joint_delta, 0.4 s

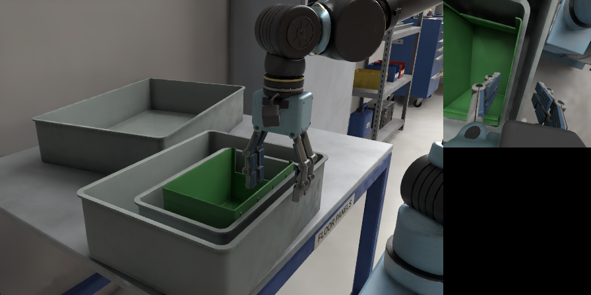R joints -58 -12 108 -1 90 145, 479 354 143, 0 0 -100, -100 -6 0, 76. Camera 185 920 448, 55 -75 -36, -81 -59 0

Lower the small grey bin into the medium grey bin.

R499535600500500501500
